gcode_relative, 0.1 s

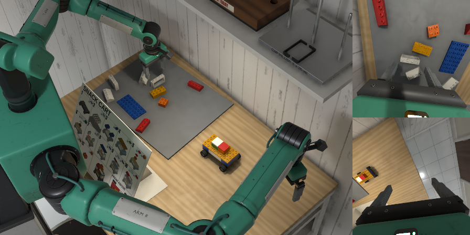R 655 -411 321, 0 0 -100, 0 -100 0, 110. L 571 396 93, 0 0 -100, -97 -26 0, 74. Base. Camera 117 -1002 1580, 22 59 -78, 90 -42 -6

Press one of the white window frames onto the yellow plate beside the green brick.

T2 G91 G1 X0.1 Y0.1 Z-5.4
